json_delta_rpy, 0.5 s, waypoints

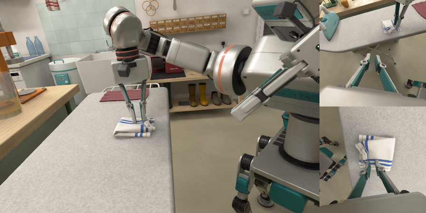R 634 -352 902, -1 1 -100, 84 -54 -2, 17. L 601 -40 992, 49 -54 -69, -86 -41 -29, 17. Camera 958 119 1176, -61 -69 -40, -72 69 -10

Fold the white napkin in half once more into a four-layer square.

{"right": {"position": {"x": 0.6, "y": 0.6, "z": -9.0}}, "left": {"position": {"x": -0.3, "y": 0.2, "z": 0.2}}}
